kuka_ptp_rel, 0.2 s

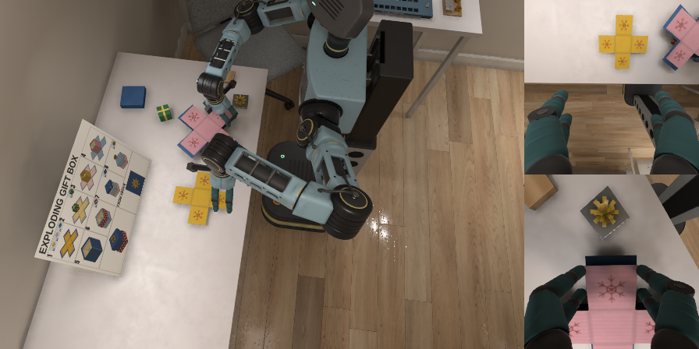R joints 64 9 -82 90 68 -101 -66, 390 13 856, -8 -13 -99, -82 58 -1, 65, tips 19 -41 131, 19 40 131, -19 46 131, -19 -46 131. L joints 36 121 -20 129 -59 88 -66, 305 377 1097, 0 0 -100, 0 -100 0, 112, tips 19 66 131, 19 -66 131, -19 -66 131, -19 66 131. Torso joints 700. Base. Camera 185 734 2118, 2 -37 -93, -99 -12 2

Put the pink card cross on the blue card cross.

R: PTP_REL {A1 -0.08, A2 0.10, A3 -0.05, A4 0.16, A5 -0.05, A6 0.04, A7 0.07}
R: GRIP(50.3)
R: SET_middle({middle_x 0.0, middle_y 1.1, middle_z 0.0})
R: SET_ring({ring_x 0.0, ring_y -1.0, ring_z 0.0})
